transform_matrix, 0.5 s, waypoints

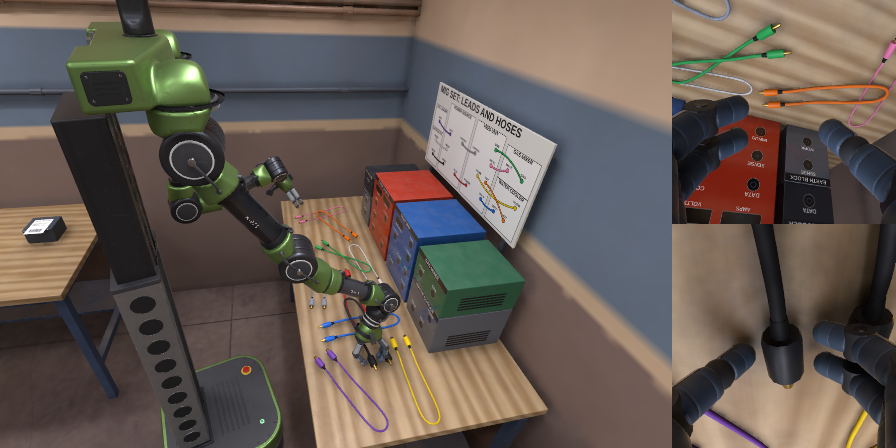R 499 -370 21, 9 -24 -97, 98 -13 12, 37, tips 0 -28 146, 12 27 146, -12 27 146. L 489 299 272, 47 0 -88, 0 100 0, 45, tips 0 32 146, 12 -31 146, -12 -31 146. Base. Camera 28 -953 1061, 39 73 -56, 90 -44 4
right matrix: 0.159 0.983 0.088 0.499 0.961 -0.134 -0.240 -0.370 -0.225 0.123 -0.967 0.021; gripper: 0.037; thumb: 0.000 -0.028 0.146; index: 0.012 0.027 0.146; middle: -0.012 0.027 0.146
left matrix: -0.881 -0.004 0.472 0.489 -0.005 1.000 0.000 0.299 -0.472 -0.002 -0.881 0.272; gripper: 0.045; thumb: 0.000 0.032 0.146; index: 0.012 -0.031 0.146; middle: -0.012 -0.031 0.146
base: 0.000 0.000 0.000

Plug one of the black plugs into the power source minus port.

right matrix: 0.153 0.986 0.064 0.499 0.965 -0.135 -0.226 -0.370 -0.214 0.097 -0.972 0.020; gripper: 0.020; thumb: 0.000 -0.018 0.146; index: 0.012 0.019 0.146; middle: -0.012 0.019 0.146
left gripper: 0.046
